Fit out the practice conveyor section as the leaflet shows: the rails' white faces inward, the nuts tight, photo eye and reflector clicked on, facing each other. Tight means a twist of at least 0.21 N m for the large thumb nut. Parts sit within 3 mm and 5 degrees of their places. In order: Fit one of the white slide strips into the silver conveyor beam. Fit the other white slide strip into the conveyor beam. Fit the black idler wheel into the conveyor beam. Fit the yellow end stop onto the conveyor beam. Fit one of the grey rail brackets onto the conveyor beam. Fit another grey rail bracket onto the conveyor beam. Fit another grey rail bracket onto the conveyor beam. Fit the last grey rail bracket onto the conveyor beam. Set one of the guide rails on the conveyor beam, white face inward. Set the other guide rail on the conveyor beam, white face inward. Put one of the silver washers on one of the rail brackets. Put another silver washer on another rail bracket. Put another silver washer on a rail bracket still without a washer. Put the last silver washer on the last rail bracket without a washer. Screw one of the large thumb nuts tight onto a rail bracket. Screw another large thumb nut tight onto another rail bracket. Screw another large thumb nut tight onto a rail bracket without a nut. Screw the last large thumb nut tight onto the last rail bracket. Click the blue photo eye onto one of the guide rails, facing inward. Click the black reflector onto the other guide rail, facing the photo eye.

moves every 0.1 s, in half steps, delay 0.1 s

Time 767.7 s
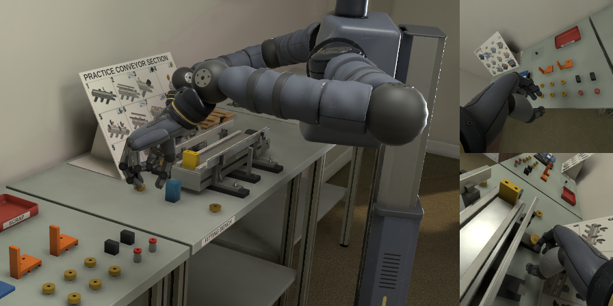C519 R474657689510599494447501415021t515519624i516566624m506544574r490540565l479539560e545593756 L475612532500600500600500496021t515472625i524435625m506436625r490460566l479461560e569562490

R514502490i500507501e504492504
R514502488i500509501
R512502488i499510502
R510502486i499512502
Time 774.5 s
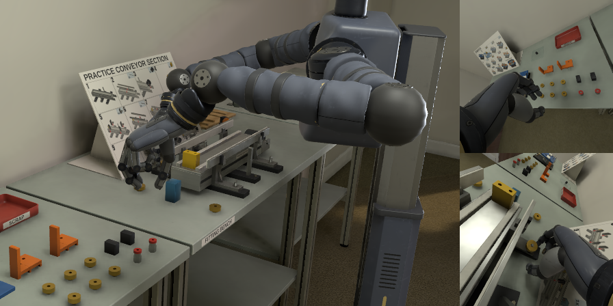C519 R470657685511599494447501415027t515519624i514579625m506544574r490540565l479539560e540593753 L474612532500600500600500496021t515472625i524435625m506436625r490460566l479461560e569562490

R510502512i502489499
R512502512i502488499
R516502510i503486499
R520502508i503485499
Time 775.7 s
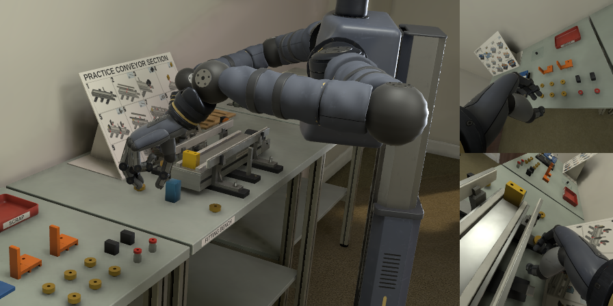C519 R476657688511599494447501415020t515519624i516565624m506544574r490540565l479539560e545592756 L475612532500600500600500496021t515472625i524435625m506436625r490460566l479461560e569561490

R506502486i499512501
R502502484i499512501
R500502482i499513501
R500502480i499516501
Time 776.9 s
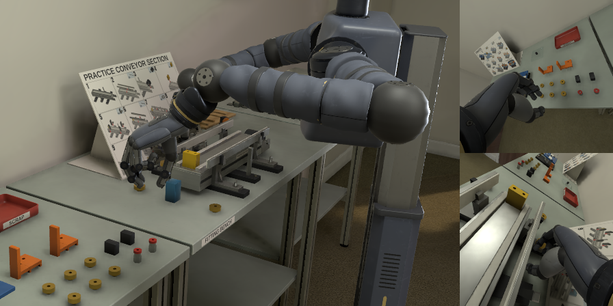C519 R478657686511599495447501416021t515519624i517566624m506544574r490540565l479539560e545592756 L475611532500600500600500496021t515472625i524435625m506436625r490460566l479461560e569561490

R492502488i497535499
Ri497536498
Ri496537498
R498502494i496538497
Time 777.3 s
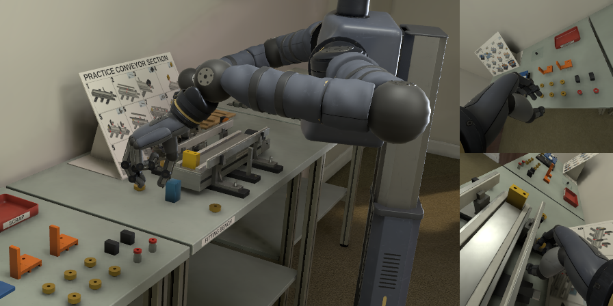C519 R478657687510599495447501415022t515519624i516568625m506544574r490540565l479539560e545592756 L476611532500600500600500496021t515472625i524435625m506436625r490460566l479461560e569561490

R512504508i496538497
R512500510
R504492502
R496484494i499522496
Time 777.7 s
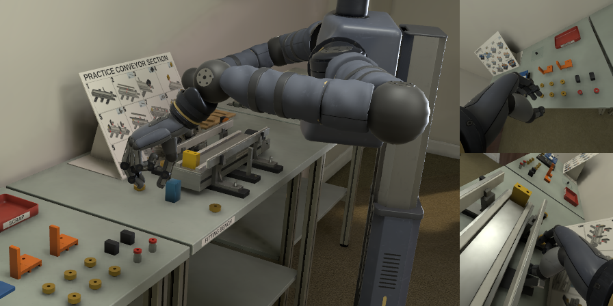C519 R481657689510599495447501415028t515520624i513583626m506544574r490540565l479539560e549591758 L475612532500600500600500496021t515472625i524435625m506436625r490460566l479461560e570561490

R494478494i499519497 L498500500
R492478494498500502500i499516497
Ri499513498
R496496494i500500499
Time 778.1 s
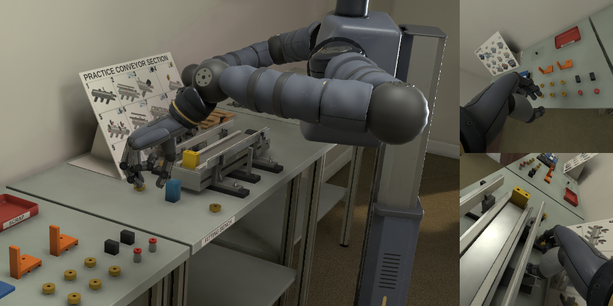C519 R481654690511599495447502415033t515519624i513591625m506544574r490540565l479539560e549590758 L475611532500600500600500496021t515472625i524435625m506436625r490460566l479461560e569562490

Ri502481502
Ri502478502
hold
Ri501492500
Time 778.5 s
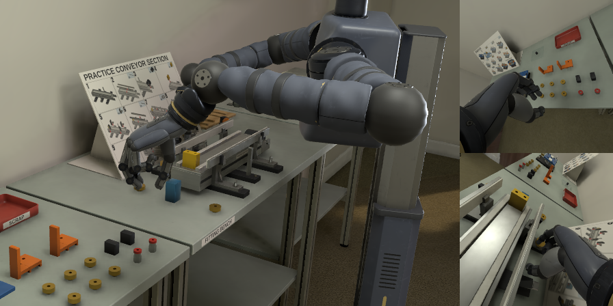C519 R480653689511599495447501415029t515519624i514582626m506544574r490540565l479539560e549590758 L475612532500600500600500496021t515472625i524435625m506436625r490460566l479461560e569562490

hold
hold
hold
R498500498
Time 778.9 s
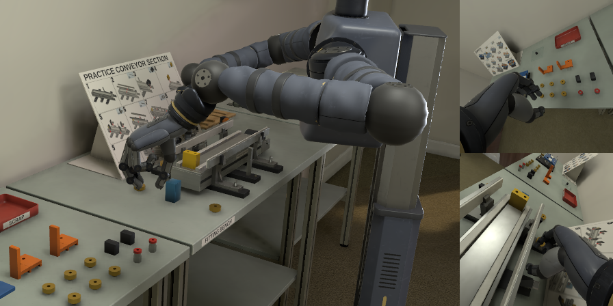C519 R480653689511599495447501415025t515519624i515575626m506544574r490540565l479539560e549590758 L475612532500600500600500496021t515472625i524435625m506436625r490460566l479461560e569562490

R488500488502500504500
R479500476504500508500 L500500498
R473500469504498510500
R473498469506498510500 L502500498
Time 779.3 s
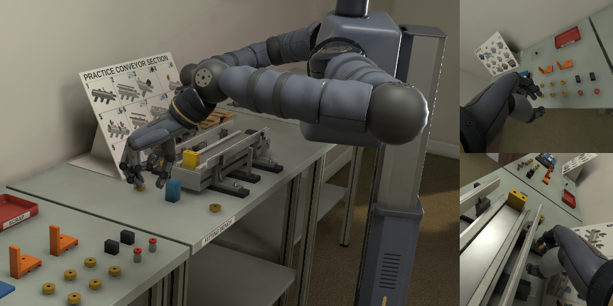C519 R478654686508600496447501415025t515519624i515575626m506544574r490540565l479539560e546591757 L475612532500600500600500496021t515472625i524435625m506436625r490460566l479461560e569561490

R475498471506500510500
R477502473504500510500
R484512484 L500500500
R494520494
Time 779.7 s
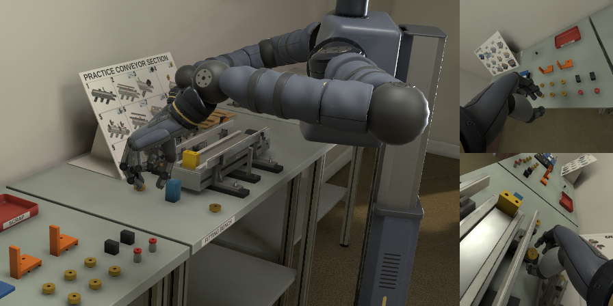C519 R472654680501600500447500415025t515519624i515574626m506544574r490540565l479539560e541593754 L475612532500600500600500496021t515472625i524435625m506436625r490460566l479461560e570561490

R500518500
R502512502 L500500502
hold
hold
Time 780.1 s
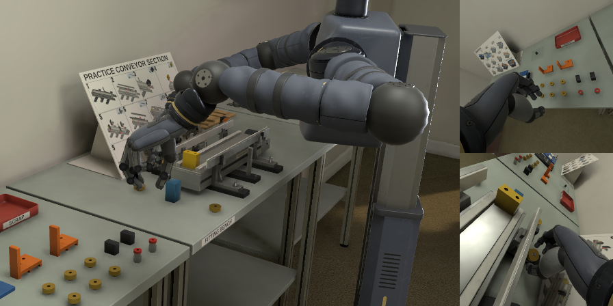C519 R471657679500600500447500415025t515519624i515574626m506544574r490540565l479539560e540595753 L475612532500600500600500496021t515472625i524435625m506436625r490460566l479461560e569561490

hold
hold
hold
R498500500
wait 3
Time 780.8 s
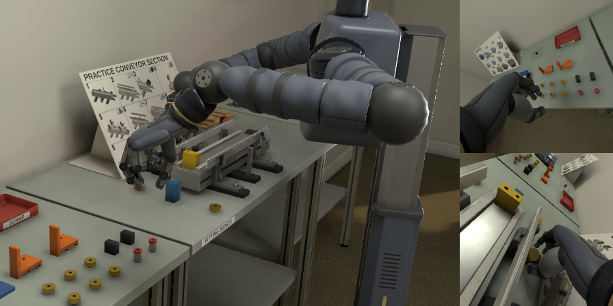C519 R471657679500600500447500415025t515519624i515574626m506544574r490540565l479539560e540595753 L475612532500600500600500496021t515472625i524435625m506436625r490460566l479461560e569561490

Rt500504500i500494500
hold
Ri500494500
Rt500504500i500494500
Rt500504500i500494500
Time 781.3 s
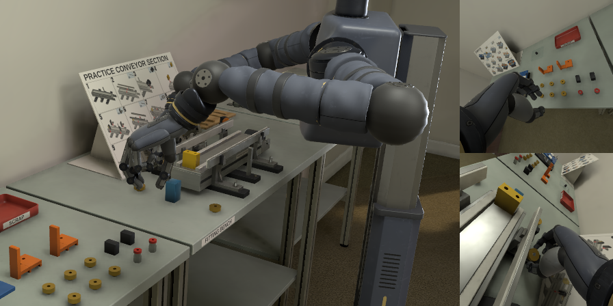C519 R471657679500600500447500415018t515523624i516569626m506544574r490540565l479539560e540595753 L475612532500600500600500496021t515472625i524435625m506436625r490460566l479461560e569561490

Rt500504500i500498500
Rt500505500
Rt500503499i501493498
Rt500509498i501486497m500500498r500500499l500501498
Rt501515496i503480494m500500497r500500497l501500497
Rt501516495i503480493m500500497l501501497
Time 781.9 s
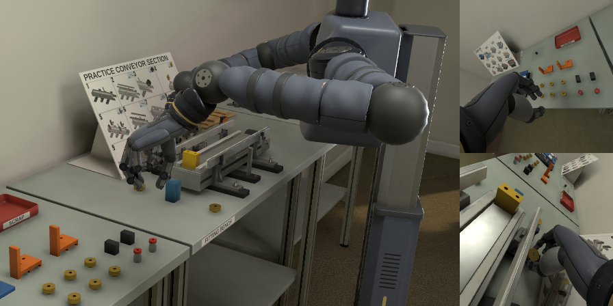C519 R471657679500600500447500415014t516526624i515566626m506544574r490540565l478539559e540595753 L475612532500600500600500496021t515472625i524435625m506436625r490460566l479461560e569561490

Rt501517495i503480493m500500497r500500497l501501497
Rm500500497r500500497
Rm500500497l500500498
Rm500500497r500500497l500500498
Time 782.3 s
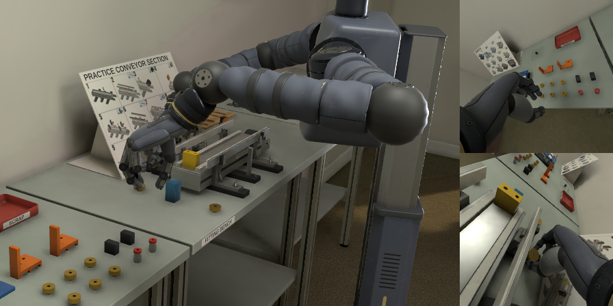C519 R471657679500600500447500415013t516527624i515565626m506544569r491540561l479540555e540595753 L475612532500600500600500496021t515472625i524435625m506436625r490460566l479461560e569561490

hold
Rt500517495i503481494m500500497r500501497l500501498
hold
Rm500500497r499501498l500501498
hold
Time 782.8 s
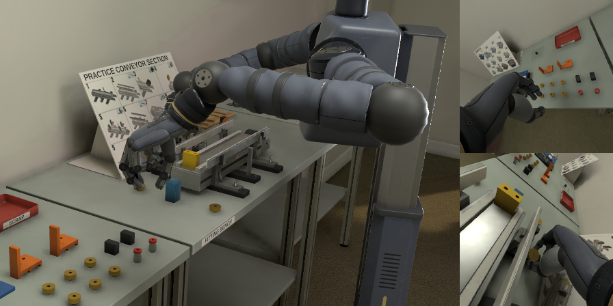C519 R471657679500600500447500415012t516527624i515565626m506544565r491541557l479541552e540595753 L475612532500600500600500496021t515472625i524435625m506436625r490460566l479461560e569561490

hold
Ri503480494m500501498r500502499
hold
Rt500514497i503482495
Rt499512497i502484495
Rt499514496i503482494
Rt500516496i504481494
Rt500517495i503480493
hold
Rt501509498i501491498m500500501r500500501l500500501
Rt500496500i500504500m500500502r500499502l500500502
Rt498495500i502505500m500500503l500499502
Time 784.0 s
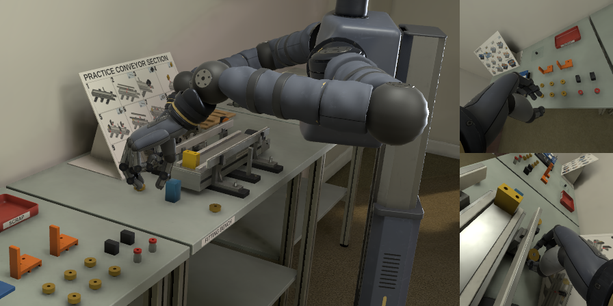C519 R471657679500600500447500415013t516527624i515565626m506545562r490543556l478542551e540595753 L475612532500600500600500496021t515472625i524435625m506436625r490460566l479461560e569561490

Rt492497500i507502500m500500503r500499502l501499502
Rt486502500i513497500r500500502
R500498498t485507500i515493500m500500502r500500502l501500502
Rt489508500i510492500
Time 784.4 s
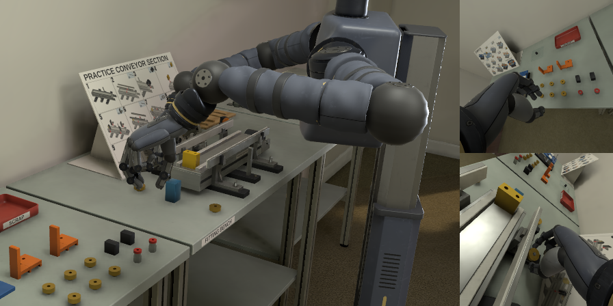C519 R471657679500600500447500415018t508523624i522569626m506545566r490542559l479541554e540595753 L475612532500600500600500496021t515472625i524435625m506436625r490460566l479461560e569561490

Rt500511500i502490499r500500501
Rt509515499i493485496m500500501r500500501
Rt514517497i491482494l500500501
Rt515511499i492486495
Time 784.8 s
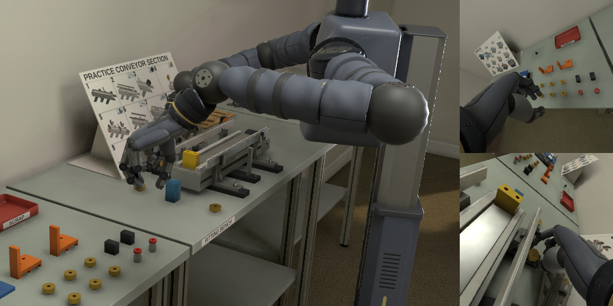C519 R471657679500600500447500415005t500533625i532560626m506545567r490542560l479541555e540595753 L475612532500600500600500496021t515472625i524435625m506436625r490460566l479461560e569561490

Rt515511498i492486495m500500501
Ri491486494r500500501
Rt515512496
Rt516514495i492485493
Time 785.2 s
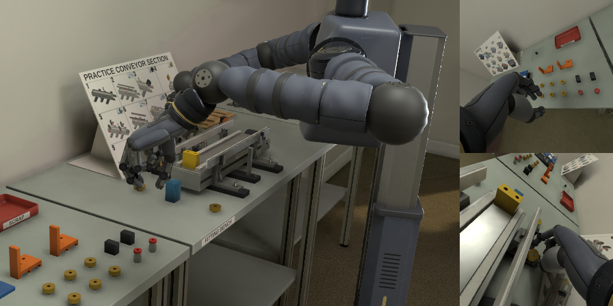C519 R471657679500600500447500415005t503532625i528560626m506545568r490542561l479541556e540595753 L475612532500600500600500496021t515472625i524435625m506436625r490460566l479461560e569561490

R500500502i492485494
R500500502t516516495
Ri495483494
Rt516517495
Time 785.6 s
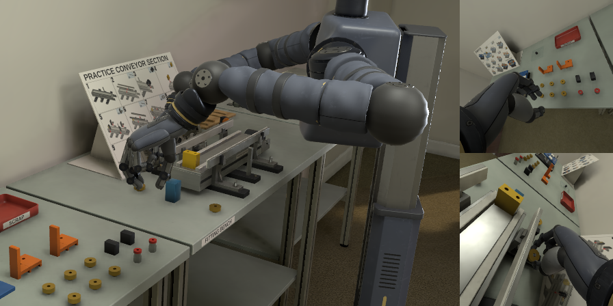C519 R471657679500600499448500415009t505530624i522563626m506545568r490542562l479541556e540595753 L475612532500600500600500496021t515472625i524435625m506436625r490460566l479461560e569561490

Rt512497501i495502500
Rt512494501i497505500
Rt510494500i498505499
Rt499497499i503502499
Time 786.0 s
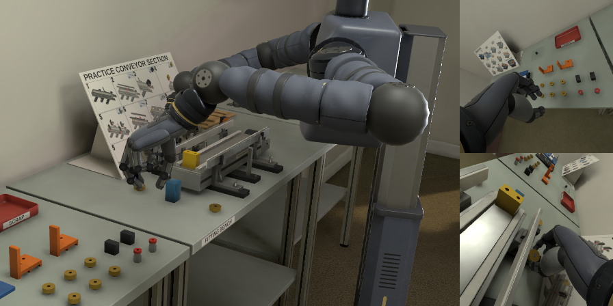C519 R471657679500600500448500415016t513525625i515567627m506545568r490542562l479541556e540595753 L475612532500600500600500496021t515472625i524435625m506436625r490460566l479461560e569561490

Rt489501500i511499500
Rt483506500i515495500
R500500498t485508500i514492500
Rt494510500i506491499m500499501
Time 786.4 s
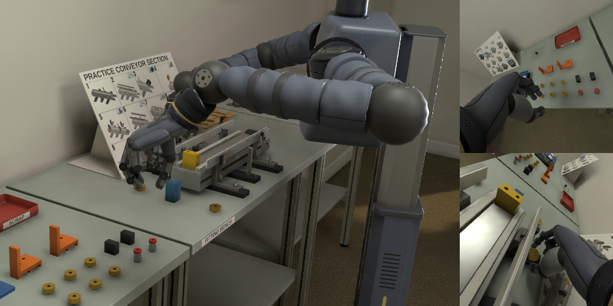C519 R471657679500600500447500415017t506524625i525567626m506545568r490542562l479541556e540595753 L475612532500600500600500496021t515472625i524435625m506436625r490460566l479461560e569561490

Rt505513499i496487497
Rt513517498i491483495
Rt516511499
hold
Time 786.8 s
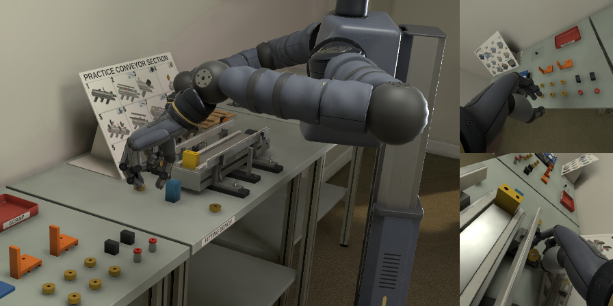C519 R471657679500600500447500415004t500533624i530559626m506544569r490542562l479541556e540595753 L475612532500600500600500496021t515472625i524435625m506436625r490460566l479461560e569561490

Rt515512498i492486495
Rt514513497i491486494
Rt515514495i491485493
R502500502i492485493
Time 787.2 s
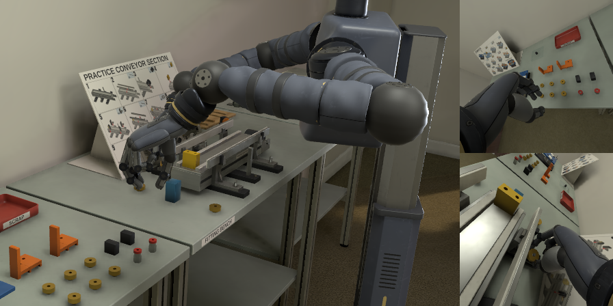C519 R471657679500600500447500415006t504531625i527560626m506544569r490542562l479541556e540595753 L475612532500600500600500496021t515472625i524435625m506436625r490460566l479461560e569561490

Rt516516494
Ri495484494
Rt516517494
Rt511516496i498483495
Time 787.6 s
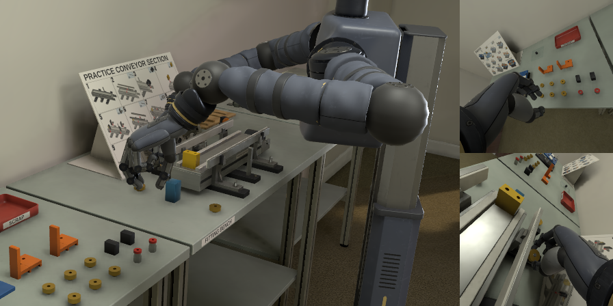C519 R471657679500600499448500415009t506529623i520563626m506544569r490542562l479541556e540595753 L475612532500600500600500496021t515472625i524435625m506436625r490460566l479461560e569561490

Rt511509498i499490497
Rt511498500i497501499
Rt511494501i497506500
hold
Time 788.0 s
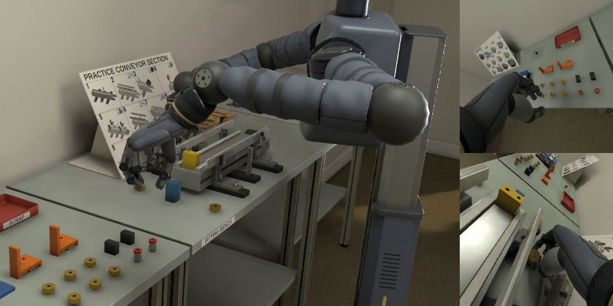C519 R471657679500600499448500415012t508527624i517565626m506544569r490542562l479541556e540595753 L475612532500600500600500496021t515472625i524435625m506436625r490460566l479461560e569561490

Rt503497500
Rt499498500i500501500
R500500498i501500500
Rt500501500i500500499
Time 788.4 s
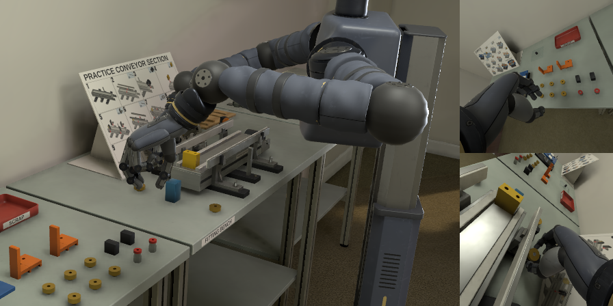C519 R471657679500600500447500415019t517522624i515570626m506544569r490542562l479541556e540595753 L475612532500600500600500496021t515472625i524435625m506436625r490460566l479461560e569561490

Rt499501500i500501499m500499503r500500502l500499501
Rm500499504l500500502
Rt499499500i500502500l500500502
Rt499497500i500503500m500500502r499500502l500500502
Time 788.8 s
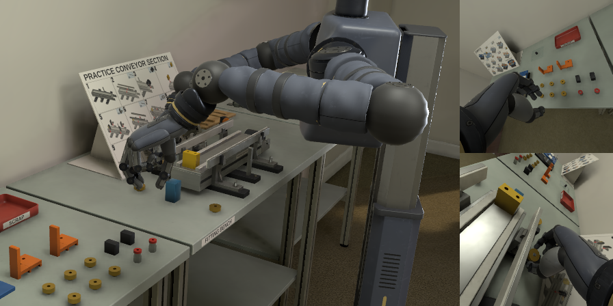C519 R471657679500600500447500415019t516523624i515570625m506543572r490542563l478540557e540595753 L475612532500600500600500496021t515472625i524435625m506436625r490460566l479461560e569561490

hold
Rt500498500i500502500m500501501r500499501l500499501
R500498500t500498500i500502500r500499501
R500482500t500498500i500502500
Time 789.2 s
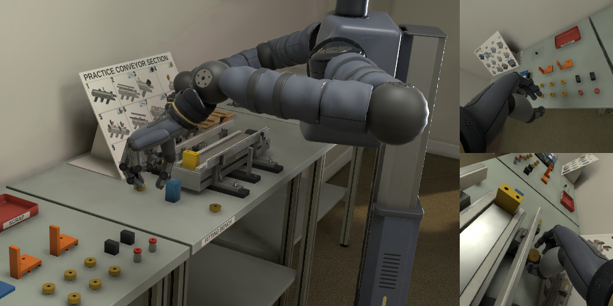C519 R471657679500600500447500415023t515520624i515573625m506543574r490541565l478540559e540595753 L475612532500600500600500496021t515472625i524435625m506436625r490460566l479461560e569561490

R500460502i500502500
R508436518500502500500l501500500e512464518
R517418538500504500500
R529422567500506500500
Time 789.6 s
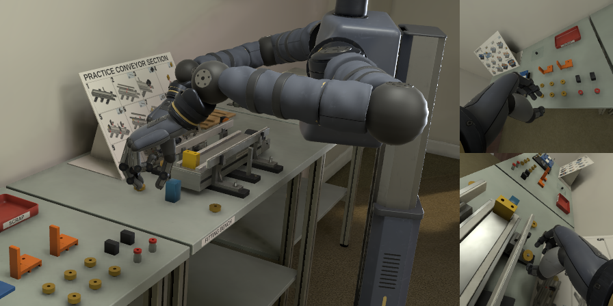C519 R472647682500600500446500416026t515518624i515576625m506544574r490541566l478539559e541591755 L475612532500600500600500496021t515472625i524435625m506436625r490460566l479461560e569561490

R542440589500506500500
R548458605500508498500
R550472609500510498500
R550480611500512498500
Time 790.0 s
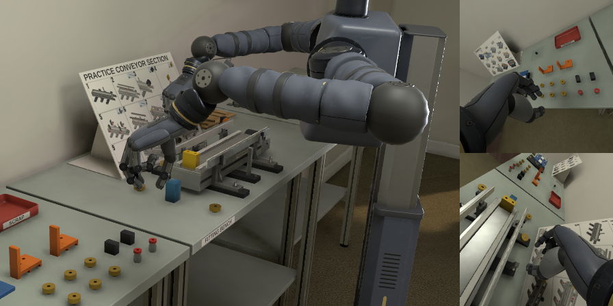C519 R481635702500600500442500419026t515518624i515576625m506544574r490541566l479539559e557581763 L475612532500600500600500496021t515472625i524435625m506436625r490460566l479461560e569561490

R550482611500514498500
R546480611500514500500 L500500498
R542480611500514500500
R537480615500514498500
